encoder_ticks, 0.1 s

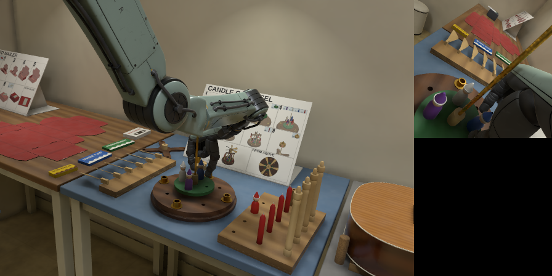R joints 10 26 61 41 -88 -93, 625 40 89, 1 7 -100, 17 98 7, 22, tips 19 27 149, 20 82 150, 9 54 80, -14 51 72. Torso joints 780. Base. Camera -221 -413 527, 84 43 -34, 48 -87 7
2167,2345,2738,2515,1045,993,22,19,27,149,20,82,150,9,54,80,-14,51,72,780,0,0,2048

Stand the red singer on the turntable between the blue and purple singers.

2167,2338,2794,2515,1007,1026,21,20,28,149,19,84,150,8,52,87,-14,50,78,780,0,0,2048
